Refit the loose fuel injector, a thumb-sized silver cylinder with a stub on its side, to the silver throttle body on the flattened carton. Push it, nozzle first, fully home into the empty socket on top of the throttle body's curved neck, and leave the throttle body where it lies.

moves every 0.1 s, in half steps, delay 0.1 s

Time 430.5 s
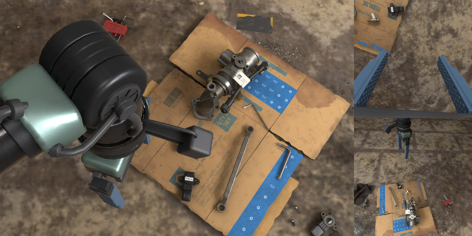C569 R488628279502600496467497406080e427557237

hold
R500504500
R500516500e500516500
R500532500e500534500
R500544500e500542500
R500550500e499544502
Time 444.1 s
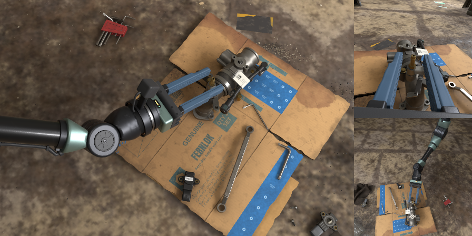C569 R523673335581521554556500417032e410616295

R480474490499500504500
R475466486495500511500
R474462483489500515500
R472458481486500519500
R470452480485500522500
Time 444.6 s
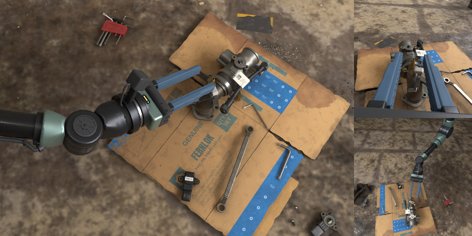C569 R517665332579532553556500417032e398616300

R471452478487500523500
R476462482488500519500
R487476488491500514500
R495490496
hold
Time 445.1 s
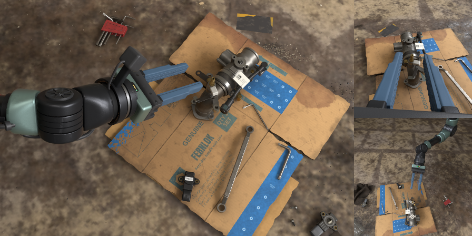C569 R511654327572550548556500417032e390615302

R500500500500500500500
R500500500
hold
hold
hold
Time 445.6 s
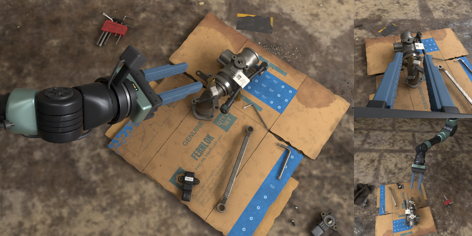C569 R511654327572550548556500417032e390615302

hold
hold
hold
hold
hold
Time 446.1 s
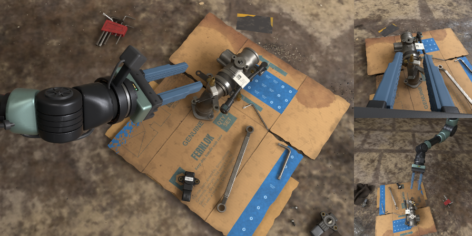C569 R511654327572550548556500417032e390615302

done
